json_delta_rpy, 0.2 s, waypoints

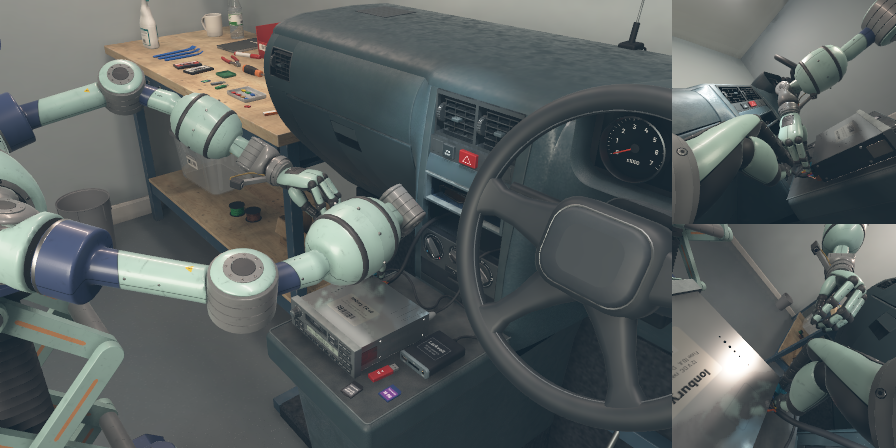R 649 -333 49, 26 1 -97, -3 100 1, 3, tips 13 34 125, 16 58 126, 7 45 63, -10 43 55. L 619 -216 121, 18 -58 -79, -24 76 -61, 0, tips 14 -43 123, 21 -51 126, 4 -49 124, -12 -51 122. Camera 0 -1102 713, 51 71 -49, 80 -60 -2

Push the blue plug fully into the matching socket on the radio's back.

{"right": {"position": {"x": -1.2, "y": -0.2, "z": -1.7}, "grip": 0.00, "thumb": {"thumb_x": 2.5, "thumb_y": 10.2, "thumb_z": -3.0}, "index": {"index_x": 1.7, "index_y": -11.2, "index_z": -3.5}, "middle": {"middle_x": 0.0, "middle_y": 0.0, "middle_z": -0.1}, "ring": {"ring_x": 0.0, "ring_y": -0.9, "ring_z": 0.8}}, "left": {"position": {"x": -0.1, "y": 0.1, "z": 0.2}, "rotation": {"roll": 0.4, "pitch": 0.0, "yaw": -0.1}, "thumb": {"thumb_x": 1.2, "thumb_y": -5.2, "thumb_z": -1.8}, "index": {"index_x": -0.8, "index_y": 6.2, "index_z": -2.2}, "middle": {"middle_x": 0.2, "middle_y": 1.2, "middle_z": -0.7}, "ring": {"ring_x": 0.0, "ring_y": 0.5, "ring_z": 0.0}}}
